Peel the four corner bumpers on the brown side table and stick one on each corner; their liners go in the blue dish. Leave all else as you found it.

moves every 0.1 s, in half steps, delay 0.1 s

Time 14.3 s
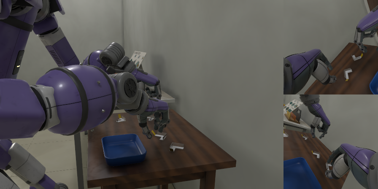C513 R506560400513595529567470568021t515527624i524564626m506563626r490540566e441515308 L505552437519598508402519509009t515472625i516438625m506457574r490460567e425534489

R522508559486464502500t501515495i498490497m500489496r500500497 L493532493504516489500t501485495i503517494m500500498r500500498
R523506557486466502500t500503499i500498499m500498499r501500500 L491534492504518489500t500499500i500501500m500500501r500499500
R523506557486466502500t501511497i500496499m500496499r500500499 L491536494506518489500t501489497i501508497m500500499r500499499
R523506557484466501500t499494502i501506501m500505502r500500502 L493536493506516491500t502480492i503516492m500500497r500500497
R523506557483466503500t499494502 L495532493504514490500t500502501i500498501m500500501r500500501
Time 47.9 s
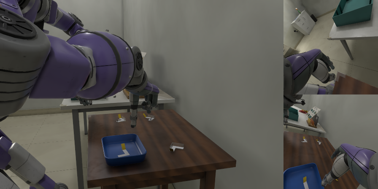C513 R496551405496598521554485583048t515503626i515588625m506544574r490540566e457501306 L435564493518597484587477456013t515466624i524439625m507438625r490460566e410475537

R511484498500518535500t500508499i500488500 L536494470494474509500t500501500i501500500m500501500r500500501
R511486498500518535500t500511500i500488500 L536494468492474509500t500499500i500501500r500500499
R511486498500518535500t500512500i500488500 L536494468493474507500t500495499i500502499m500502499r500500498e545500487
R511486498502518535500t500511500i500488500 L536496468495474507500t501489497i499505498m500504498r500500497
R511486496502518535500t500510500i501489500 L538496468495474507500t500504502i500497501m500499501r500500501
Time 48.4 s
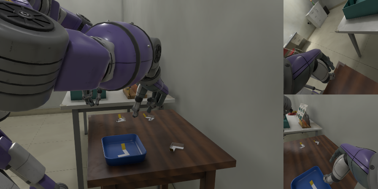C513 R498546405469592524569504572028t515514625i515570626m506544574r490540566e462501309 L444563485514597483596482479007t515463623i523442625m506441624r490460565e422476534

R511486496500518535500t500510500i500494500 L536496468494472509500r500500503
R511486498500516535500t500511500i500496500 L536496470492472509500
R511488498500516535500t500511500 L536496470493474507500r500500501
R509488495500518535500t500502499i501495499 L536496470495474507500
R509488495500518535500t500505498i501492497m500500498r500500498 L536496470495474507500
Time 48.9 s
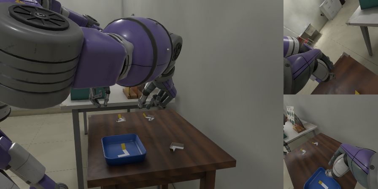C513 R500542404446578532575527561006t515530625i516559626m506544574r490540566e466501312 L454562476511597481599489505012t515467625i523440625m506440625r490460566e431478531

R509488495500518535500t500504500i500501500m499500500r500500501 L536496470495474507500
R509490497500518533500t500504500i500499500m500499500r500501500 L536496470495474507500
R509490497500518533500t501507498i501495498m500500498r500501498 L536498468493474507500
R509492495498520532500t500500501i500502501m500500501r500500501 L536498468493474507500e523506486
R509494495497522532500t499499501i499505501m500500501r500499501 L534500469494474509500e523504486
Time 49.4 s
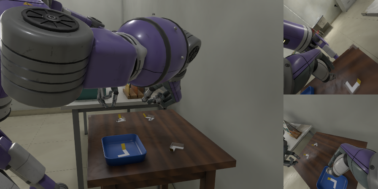C513 R502538404430558543572551548000t516536623i517554624m506543573r490541565e468502314 L464561468509597479596497529012t515467625i523440625m506440625r490460566e438481527

R509496495497522532500 L536498470495474507500
R509498495495522532500 L536500470495474507500
R509498493493522529500 L536500470495472507500
R509502493493524529500 L534500469494472509500
R509504493491526527500e503492496 L536500470493474507500
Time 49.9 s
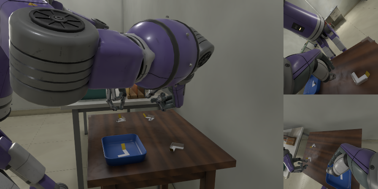C513 R504536403427539556562572531000t515535624i516558625m506543574r490540566e470501315 L473560459507597476585506552012t515467625i523440625m506440625r490460566e443483523

R509506493489526527500 L536502470493474507500
R507506493488524524500 L531502471495476507500
R505506497 L521502481497484504500
R502502498497504504500
hold
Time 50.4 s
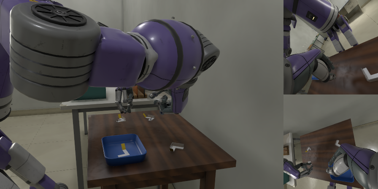C513 R506537402432529568549586513000t515535624i516558625m506543574r490540566e470500315 L481561452506596473572514568012t515467625i523440625m506440625r490460566e447487520

R500500500500500500500
R500502500500502502500 L502500498500498500500
R504506499494512509500 L514500488497490504500
R507510495487522518500 L526502476495480507500e515506486
R512514492482526521500 L534504469495474507500
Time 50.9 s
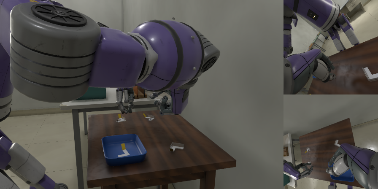C513 R507538402434528570547588510000t515535624i516558625m506543574r490540566e470500315 L483561451507596473569515571012t515467625i523440625m506440625r490460566e447487519

R512518492480526519500 L538504468495472507500
R509522493477526516500 L536504468495474507500
R509522495477526516500 L536504470495474507500
R511522494475526514500 L534504469495474507500
R511526494473524514500 L536506470493472507500
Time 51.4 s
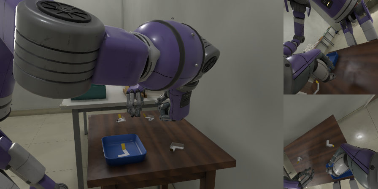C513 R510543400447531579530594483000t515535624i516558625m506543574r490540566e471499315 L492562443506595470549523584012t515467625i523440625m506440625r490460566e451491515

R511528494472524511500 L536506470493472507500e511512484
R511528494472524511500 L536506470495474507500
R511528494470524511500 L536504468495474507500
R513528496470522511500 L534506469495474507500
R513530496470522511500 L534506469495472507500
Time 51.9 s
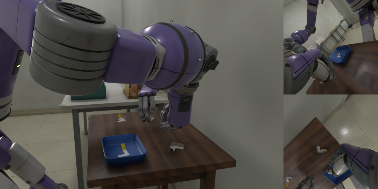C513 R514551398461547579512588454000t515535624i516558625m506543574r490540566e475499319 L502563434507594466525531592012t515467625i523440625m506440625r490460566e454494510

R511530496472522509500 L535506472495472507500
R511528496472522509500 L536504470495474507500
R511528496470524509500 L534506469495474507500
R513530498470524511500 L534506467495472507500
R513530498470522511500 L536506470495474507500
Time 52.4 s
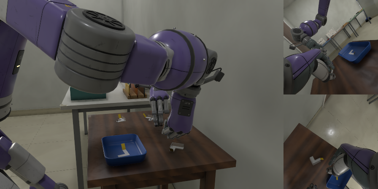C513 R517559397472564571492573432000t515535624i516558625m506543574r490540566e480501327 L511565426509593464499537593012t515467625i523440625m506440625r490460566e456498505

R513528498472522509500 L531504471495476505500
R511526498472522509500 L529506475495478505500
R509524497476518508500 L522504477495482505500
R509518497481514505500 L519502485497486504500
R504510499489508502500 L512500492498492502500
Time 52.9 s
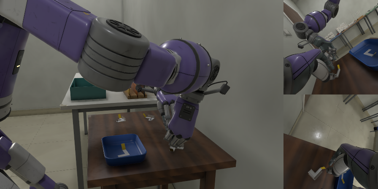C513 R521567396478578558471552419000t515535624i516558625m506543574r490540566e485502338 L519566418511592461477540589012t515467625i523440625m506440625r490460566e458501499

hold
hold
hold
hold
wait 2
R495512507 L501520492
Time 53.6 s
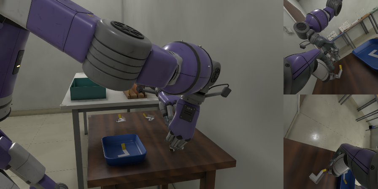C513 R521569395479581555468548418000t515535624i516558625m506543574r490540566e486503340 L521566417511591461474541588012t515467625i523440625m506440625r490460566e459502498

R487524516e501506508 L502540486
R486530520 L500544488
R491526517 L503536494
R495524515 L501532496
R502516513 L500526498
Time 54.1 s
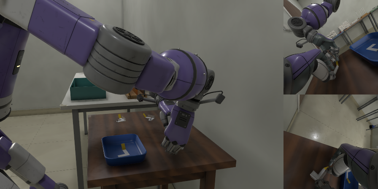C513 R519575399479581555468548418000t515535624i516558625m506543574r490540566e486505343 L521575415511591461474541587012t515467625i523440625m506440625r490460566e458508493

R503510507 L500522502502498500500m500499501
R504504503
Lm500498502
Li500501500
Rt500503500i500500501 Lm500498503
Rt500505500i500498501
R504502501t500505500i500497501 Lt499500499
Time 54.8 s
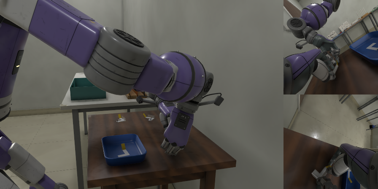C513 R519576401479581555468548418000t515536624i516557625m506543574r490540566e486506345 L522575415512591460474542587012t515467625i524439626m506440624r490460566e457509492

Rt500506500i500496500
Rt501505499i501497499
Rt502513496i502489496m500500498r500500498 Lm499498503
R502502500500500502500t503521491i503481492m500500497r500500497 Lm499498504
Rt504527488i504478489m500500497r500500497 Li500502499
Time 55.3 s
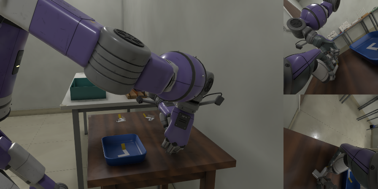C513 R519576401479581556468548418000t514538625i517552625m506543574r490540566e486505345 L521575415512591460474542587012t515467624i524439626m506440624r490460566e457510492

Rm500500497r500500497 Lm500497504
Rm500500497r500500497 Li500501500
Rm500500497r500500497 Li500499501
Rm500500497r500500497 Lm500496504
hold
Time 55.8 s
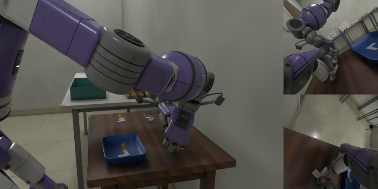C513 R519576401479580556468548418000t514540624i517550624m506543569r490540561e486505345 L521575415513591460474542587011t515467624i524441625m506440625r490460566e457509492

Rm500500497r500501497 L500522500i500498500
Lm500496504
Rm500500497
R502498500m500501498r500501499
R504490503 Li500501500m500495504
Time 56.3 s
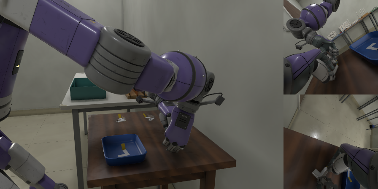C513 R519576401479580556468548418000t514540624i517550624m506543565r490541557e486505345 L521575415513591460474542587012t515467624i524439625m506441625r490460566e457509492

R503482505502500498500
R503478505m500501499r500502499
R502472500504500499500
R503464496506500499500 Lm500493504
R500462486507500497500t501524489
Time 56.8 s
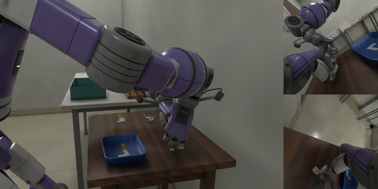C513 R519572402479580557468549419000t517541624i517550624m506545563r490543556e486504344 L522575415512591460474542587013t515467624i524439626m506439626r490460566e457509492

R495470483
R496484487502498500500
R501496496
hold
hold
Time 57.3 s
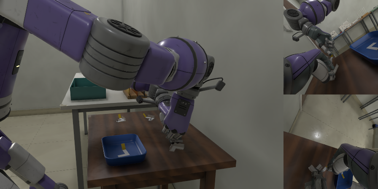C513 R518565399480578559469552420000t515541624i517550625m506545563r490544555e485502338 L522575415513591460474542587012t515467624i524440625m506439626r490460566e457509492

Lm501496503
hold
R504504499
hold
Rt501523490i504479489
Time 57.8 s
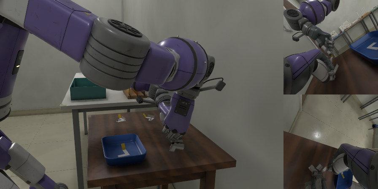C513 R519565399480578559469552420000t515541624i517550625m506545563r490544555e485502339 L522575415513591460474542587013t515467624i524440625m507439625r490460566e457509492

Lm500497503
hold
Rt502521491i504480490
Rt501518492i503483492
Rt501516494i503485494
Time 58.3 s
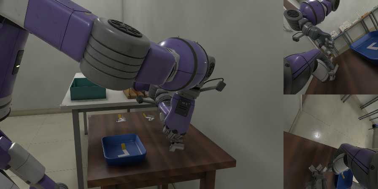C513 R519565399480578559469552420000t515541624i517550625m506545563r490544555e485502339 L522575415513591460474542587012t515467624i524440625m507439625r490460566e457509492

Rt500515494i502487494 Lm499497503
Rt501513495 Lm499498503
Ri502488495
Rt501512496
R502500500i502489496
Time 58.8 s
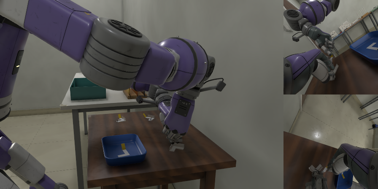C513 R519565399480578559469552420000t514541624i517551625m506545563r490544555e485502339 L522575415513591460474542587012t515467624i524440625m506439625r490460566e457509492

R492496499500496498500t501511496 Lm500497503
R482490497503488496500 L498518500
R470484497503482494500i502489495 L498502498506502503500m501498503
R462480495501478494500 L499484496510506504500
R454476494501474494500 L501480492514516500500
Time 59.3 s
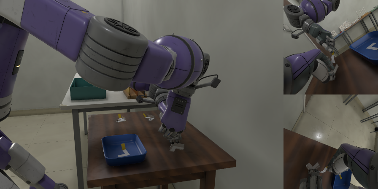C513 R515563399478578558477554419000t514540624i517550625m506545563r490544555e484502335 L522575415512591461474541587012t515467624i524440625m506439626r490460566e458509493

R450474495503472492500e491484470 L505482493517524495500m500501499
R448476495503470492500 L507490493519528493500m500502498
R450480493501472492500 L507494493520528491500m500502498
R450486495501472492500 L507496493522530492500m500501498e533468463
R448488495503470492500 L507496493522532492500e531468459
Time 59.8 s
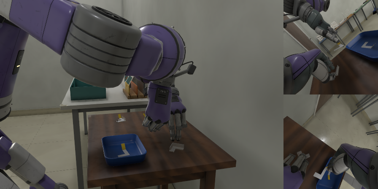C513 R502557397470579553502556417000t514541624i517550625m506545563r490544555e481499327 L523571414510596473494528596012t515467624i524440625m507439626r490460566e465501488

R448492495503470492500 L508498491522530492500
R448494495501472492500 L506500491520530491500
R448498495501472492500 L505498493519530493500
R450506495501472492500 L505498493519528493500
R458524495501476494500 L505498493517522493500
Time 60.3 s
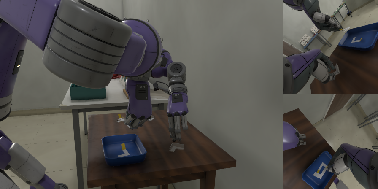C513 R488554396463581545528556422000t514541624i517550625m506545563r490544555e478498322 L524571412512599489524508597012t515467624i524440625m507440625r490460566e472495476

R472538497503484496500 L503500494513516496500
R484544499502490498500 L502500498507510497500
R494540499
R498526500
hold
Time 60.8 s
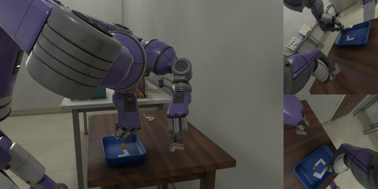C513 R481563395460582541541556428000t514541624i517550625m506545563r490544555e474502320 L525570412515599496537498593012t515467624i524440625m507440625r490460566e474493470

hold
hold
hold
hold
R500498502t500511497
hold
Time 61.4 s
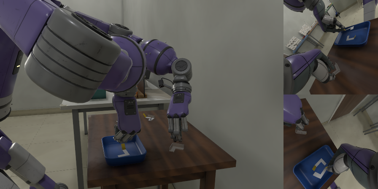C513 R481565395460582541541556428000t514541624i517550625m506545563r490544555e474502320 L525570412515599496536498593012t515467624i524440625m507440625r490460566e474493470

hold
hold
Rt500505498i501494498 L500508500
R500498500t500499500i500499500 L502514498
R498488500i500501500 L502518498498500500500
